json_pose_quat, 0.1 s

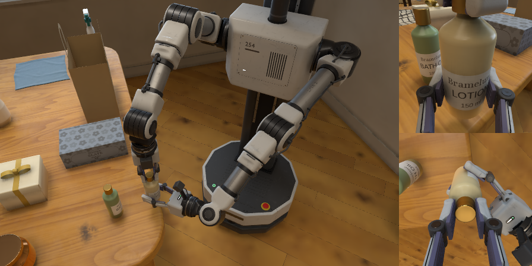R 683 -167 183, 0 -1 -100, -63 78 0, 24. L 682 -175 91, 2 -99 -10, -100 -2 0, 44. Camera 1113 210 919, -64 -31 -71, -44 90 1
{"right": {"position": [0.683, -0.167, 0.183], "rotation": [0.003, 0.331, -0.944, 0.003], "gripper": 0.024}, "left": {"position": [0.682, -0.175, 0.091], "rotation": [0.468, 0.530, -0.520, 0.480], "gripper": 0.044}}

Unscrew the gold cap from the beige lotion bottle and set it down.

{"right": {"position": [0.683, -0.166, 0.186], "rotation": [0.003, 0.557, -0.831, 0.003], "gripper": 0.000}, "left": {"position": [0.681, -0.174, 0.090], "rotation": [0.472, 0.530, -0.517, 0.480], "gripper": 0.035}}
